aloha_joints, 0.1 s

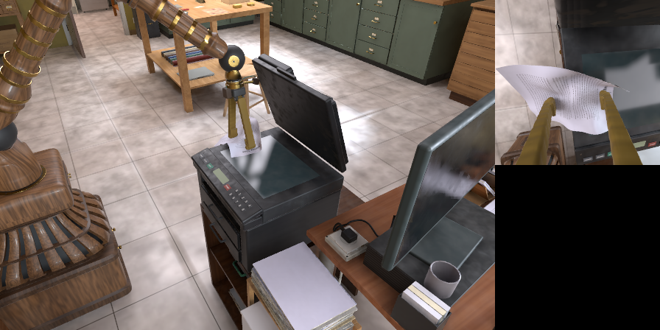R joints 24 37 92 -9 49 -20, 858 -421 849, 0 -13 -99, 4 -99 13, 120. Camera 311 -1480 1585, 38 71 -59, 87 -49 -3
[0.425, 0.640, 1.600, -0.161, 0.848, -0.358, 0.85]

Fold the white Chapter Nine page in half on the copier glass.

[0.395, 0.636, 1.634, -0.294, 0.801, -0.235, 0.85]
